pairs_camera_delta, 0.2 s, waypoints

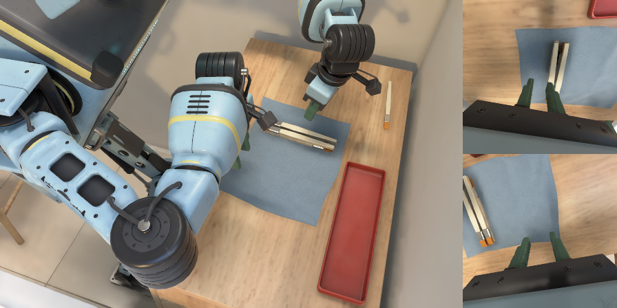R 17 0 871, 17 65 74, -39 73 -56, 40. L 183 -98 964, -15 50 85, -57 66 -49, 25. Base. Camera 771, -1 -61 -79

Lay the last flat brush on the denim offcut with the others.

R: position x=+0 y=+0 z=+0 | L: position x=+21 y=-6 z=+4 rotation rx=+0.0 ry=+5.3 rz=+6.0 | base forward=+0 left=+0 turn_left=+0.0
